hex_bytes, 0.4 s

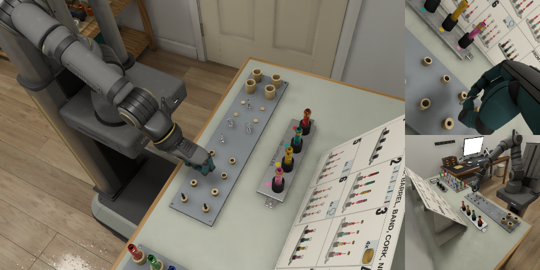R -89 717 423, 0 100 0, 88 0 -48, 0, tips 15 30 90, 16 44 92, 5 37 56. Base. Camera 1636, -9 80 59, 99 12 0

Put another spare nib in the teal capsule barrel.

AFDB01664800800800FEE800800800800800800800800800800800800
